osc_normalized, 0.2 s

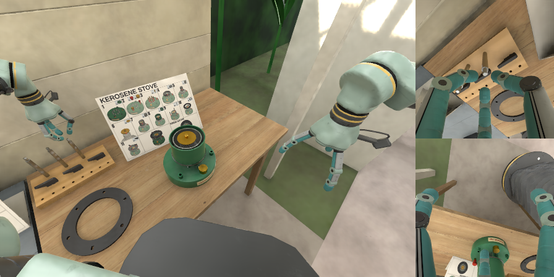R 440 -217 261, 0 0 -100, -69 72 0, 142, tips 0 -82 147, 71 40 147, -71 41 147. L 452 669 181, 0 0 -100, 75 -67 0, 24, tips 0 20 146, 17 -10 147, -18 -10 147. Base. Camera 105 18 640, 68 14 -72, 20 -98 0

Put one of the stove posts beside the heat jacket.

[0.000, 0.000, 0.000, 0.000, 0.000, 0.000, -1.00, 0.000, 0.000, 0.000, 0.000, 0.000, 0.000, 0.000, 0.000, 0.000, 0.003, 0.000, -0.088, 0.000, 0.000, 0.000, 0.66, 0.000, 0.000, 0.000, 0.000, 0.000, 0.000, 0.000, 0.000, 0.000, 0.000, 0.000, 0.000]
